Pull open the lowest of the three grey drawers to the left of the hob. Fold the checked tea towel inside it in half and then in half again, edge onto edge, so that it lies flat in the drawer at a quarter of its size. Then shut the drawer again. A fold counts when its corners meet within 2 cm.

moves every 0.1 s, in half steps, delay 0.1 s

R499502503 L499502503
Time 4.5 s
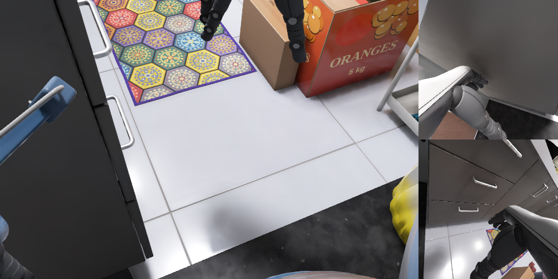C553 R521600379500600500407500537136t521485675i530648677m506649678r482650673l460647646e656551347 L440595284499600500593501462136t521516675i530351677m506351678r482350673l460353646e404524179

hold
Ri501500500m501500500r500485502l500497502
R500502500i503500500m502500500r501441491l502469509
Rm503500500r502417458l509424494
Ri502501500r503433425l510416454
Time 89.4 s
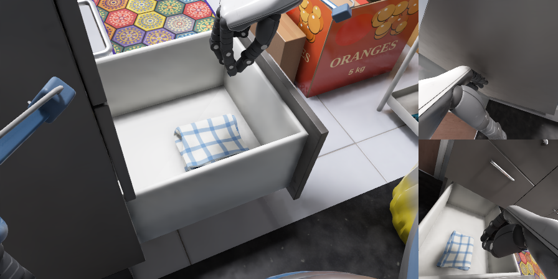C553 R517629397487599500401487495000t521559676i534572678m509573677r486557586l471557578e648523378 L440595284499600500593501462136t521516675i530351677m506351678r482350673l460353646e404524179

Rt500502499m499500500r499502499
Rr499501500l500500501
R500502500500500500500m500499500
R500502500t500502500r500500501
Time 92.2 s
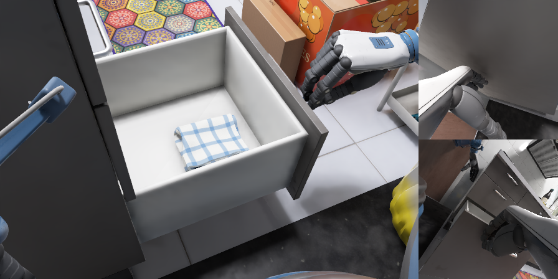C553 R559643386443582491419442487000t521559676i534573678m509573678r486559586l469557578e653572306 L440595284499600500593501462136t521516675i530351677m506351678r482350673l460353646e404525179

R442502476
R426502466
R409504460
R404502458
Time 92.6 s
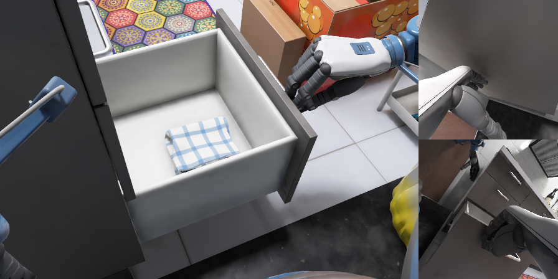C553 R547643381443582491419443487000t521558677i534573678m509571677r486559586l469557578e651573305 L440595284499600500593501462136t521516675i530351677m506351678r482350673l460353646e405524179

R404502458t500503499e484520495
R404502458e483520498
R406502459e478522498
R405500457m500501500e471524497
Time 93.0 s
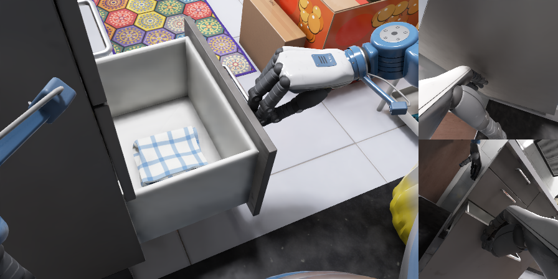C553 R527643372444582491419443487000t521558677i534573678m509571677r486559586l469557578e647578304 L440595284499600500593501462136t521516675i530351677m506351678r482350673l460353646e404525179

R406500459e470526500
R404500458e467528502
R405502457m500501500e466528504
R405502457e464528505
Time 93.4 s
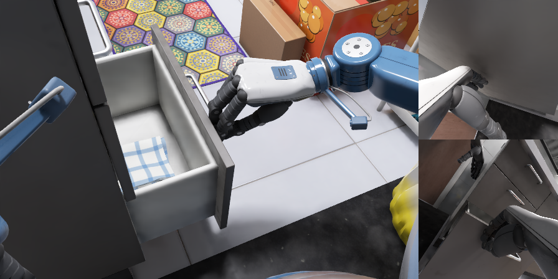C553 R507643363443582491419443487000t521558677i534573678m509571677r486559586l469557578e642583304 L440595284499600500593501462136t521516675i530351677m506351678r482350673l460353646e404525179

R406500459500500500500t500502499e461530507
R406500459
R409500460
R412500460
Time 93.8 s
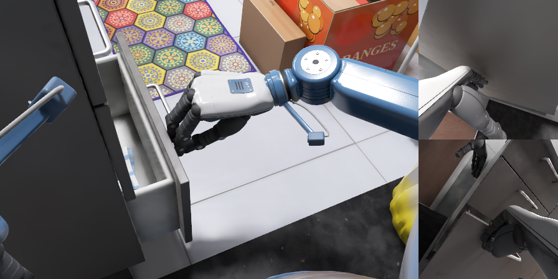C553 R488643355444582491419443488000t521558676i534573677m509571677r486559586l469557578e634589306 L440595284499600500593501462136t521516675i530351677m506351678r482350673l460353646e404524179

R429500467
R448500478m500502501
R468502487
R477502491
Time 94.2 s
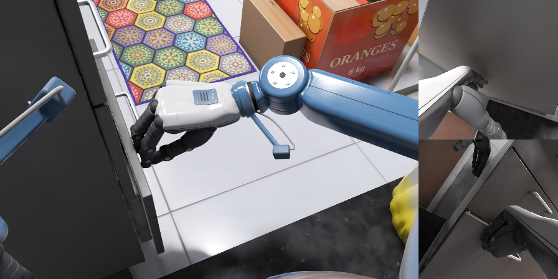C553 R476643349444582491419443488000t521558676i534573677m509571677r486559586l469557578e626594308 L440595284499600500593501462136t521516675i530351677m506351678r482350673l460353646e404524179

R483502493
R483502493
R483502493
R483502493
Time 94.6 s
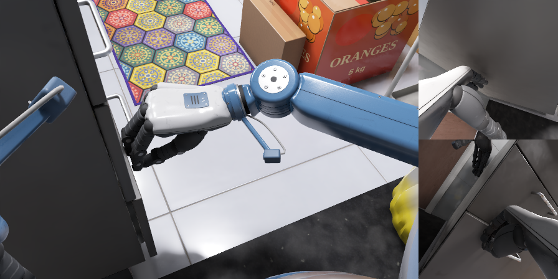C553 R471643347443582491419443488000t521558676i534573677m508571677r486559586l469557578e623596308 L440595284499600500593501462136t521516675i530351677m506351678r482350673l460353646e404524179

R488502495
hold
hold
hold
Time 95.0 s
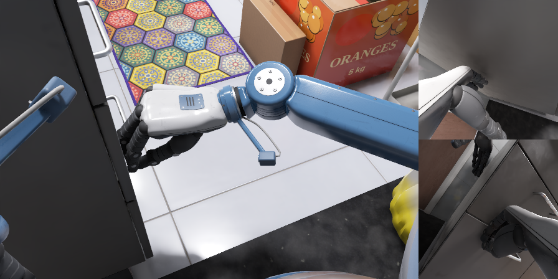C553 R470643346443582491419442488000t521558676i534573677m508571677r486559586l469557578e622597307 L440595284499600500593501462136t521516675i530351677m506351678r482350673l460353646e404524179

R513496507t500500499i500501500m500504500r500500501l501500501
R531488516t500490500i500510501m500513501r500500503l501500502
R552480527t500481500i502520501m500519501l500499502
R566474535t500477501i500518501m500522501r500500503l500499502
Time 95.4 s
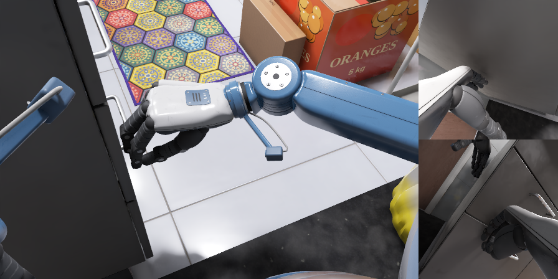C553 R473641348443582491419442487006t521552676i534579678m508580677r486559588l470557579e624595308 L440595284499600500593501462136t521516675i530351677m506351678r482350673l460353646e404524179

R576470542i499516499m500517500r500500503l500500502
R579468542i499509500m501508500r500500503l500500502
R571472537t500498500r500500503l500500502
R559476530i500502500r500499502l501500502
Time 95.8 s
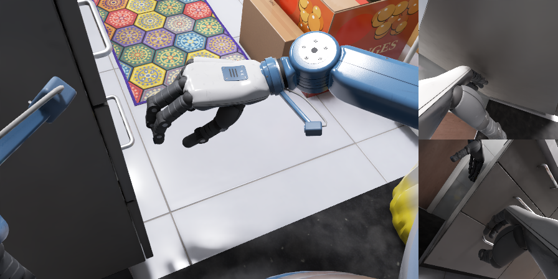C553 R489634356443582492419442487044t521533677i534598678m509599678r486558591l469556582e635588309 L440595284499600500593501462136t521516675i530351677m506351678r482350673l460353646e405525179

R541486522r500499502l501500502
R524494515l501499501
R511500508l501499501
hold
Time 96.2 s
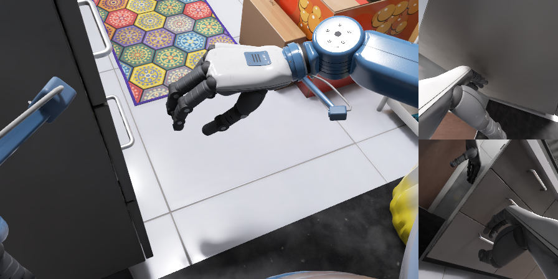C553 R497631360443582491419443487045t521533677i534599678m509599678r486557594l470556584e640584309 L440595284499600500593501462136t521516675i530351677m506351678r482350673l460353646e405525179

R501502502
hold
hold
hold
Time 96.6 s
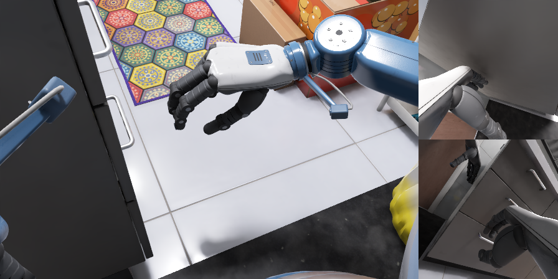C553 R497631360443582491419443487045t521533677i534600678m509599678r486557594l470555584e641583309 L440595284499600500593501462136t521516675i530351677m506351678r482350673l460353646e405525179

R498502501
hold
R498502501
hold
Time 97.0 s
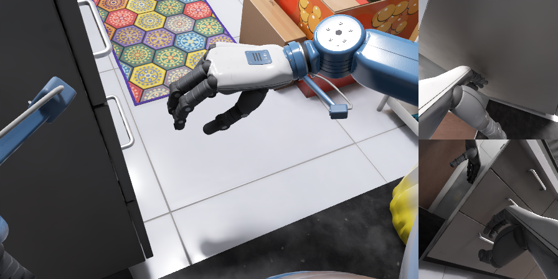C553 R497631360443582491419443487045t521533677i534600678m509599678r486557594l470555584e641583309 L440595284499600500593501462136t521516675i530351677m506351678r482350673l460353646e405525179

hold
hold
hold
hold
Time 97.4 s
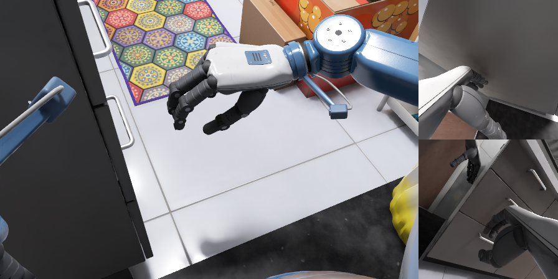C553 R497631360443582491419443487045t521533677i534600678m509599678r486557594l470555584e641583309 L440595284499600500593501462136t521516675i530351677m506351678r482350673l460353646e405525179

hold
hold
hold
hold
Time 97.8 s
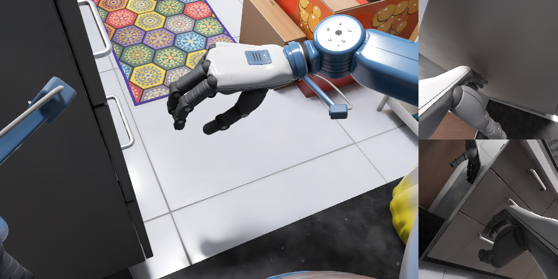C553 R497631360443582491419443487045t521533677i534600678m509599678r486557594l470555584e641583309 L440595284499600500593501462136t521516675i530351677m506351678r482350673l460353646e405525179

hold
hold
hold
hold
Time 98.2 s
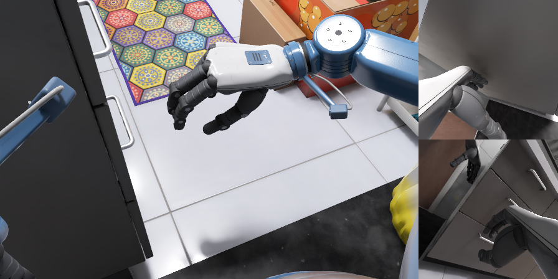C553 R497631360443582491419443487045t521533677i534600678m509599678r486557594l470555584e641583309 L440595284499600500593501462136t521516675i530351677m506351678r482350673l460353646e404525179

hold
hold
hold
hold
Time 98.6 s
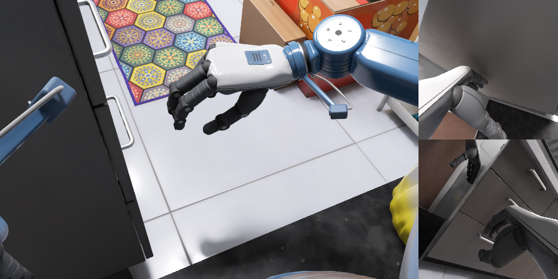C553 R497631360443582491419443487045t521533677i534600678m509599678r486557594l470555584e641583309 L440595284499600500593501462136t521516675i530351677m506351678r482350673l460353646e404525179

done
